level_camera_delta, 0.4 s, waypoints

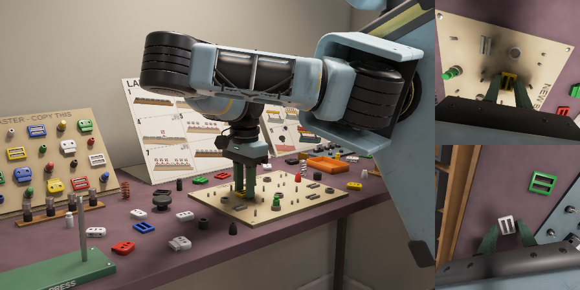R 556 381 1469, 0 100 0, -97 0 24, 43. L 62 371 1045, 1 100 0, -61 0 80, 29. Base. Camera 397, 0 24 97, 100 0 0

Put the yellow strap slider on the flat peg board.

R500503500500499500500 L500505500500500500491 B499500500
